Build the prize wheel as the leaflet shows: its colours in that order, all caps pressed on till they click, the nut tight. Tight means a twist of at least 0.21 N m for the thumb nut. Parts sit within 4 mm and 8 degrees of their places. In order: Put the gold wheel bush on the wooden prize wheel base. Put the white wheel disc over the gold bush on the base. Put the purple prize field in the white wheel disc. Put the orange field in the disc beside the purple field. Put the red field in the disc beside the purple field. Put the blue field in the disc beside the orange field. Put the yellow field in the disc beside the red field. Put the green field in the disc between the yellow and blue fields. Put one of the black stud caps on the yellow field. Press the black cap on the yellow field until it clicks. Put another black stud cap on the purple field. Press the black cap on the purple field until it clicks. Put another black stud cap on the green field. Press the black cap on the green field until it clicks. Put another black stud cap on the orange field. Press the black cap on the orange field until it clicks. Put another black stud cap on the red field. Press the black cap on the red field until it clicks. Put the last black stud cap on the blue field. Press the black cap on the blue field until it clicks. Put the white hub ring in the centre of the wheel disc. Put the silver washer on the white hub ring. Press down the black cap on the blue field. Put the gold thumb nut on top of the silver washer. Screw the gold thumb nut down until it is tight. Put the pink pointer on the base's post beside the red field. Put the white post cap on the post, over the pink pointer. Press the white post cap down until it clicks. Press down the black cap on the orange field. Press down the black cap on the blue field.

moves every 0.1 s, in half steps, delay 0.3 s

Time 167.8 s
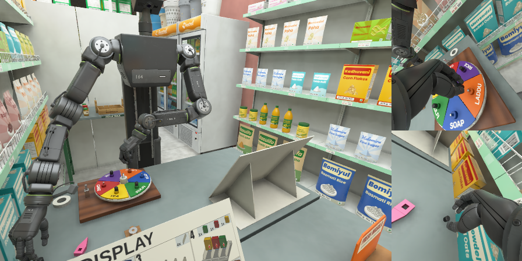C519 R396623352500600500500500400031t513518605i520562606m505561606r491534555l482534549e375549441 L426608454500600500576500565006t512471605i520454606m505451605r491464549l482466544e508557507

hold
R501498503
hold
hold
hold
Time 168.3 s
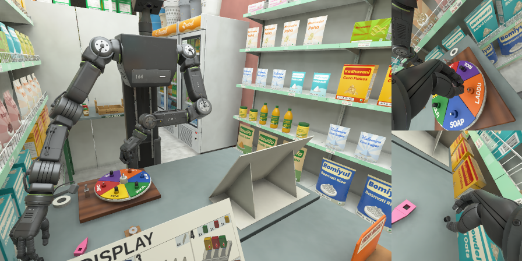C519 R396623352500600500500500400031t513518605i520562606m505561606r491534555l482534549e375549441 L426608454500600500576500565006t511471605i520454606m506450605r491464549l482466544e508557508

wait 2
L499514506t503491497
L498526508
L498530508
L500526504
L500522504
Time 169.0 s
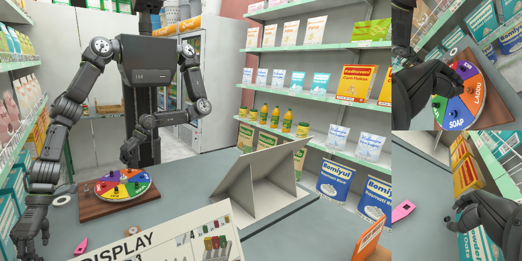C519 R396623352500600500500500400031t513518605i520562606m505561606r491534555l482534549e375549441 L426610454500600500576500565006t511471605i520454606m506450605r491464549l482466544e508557508

L501520503
L501514503
hold
hold
hold
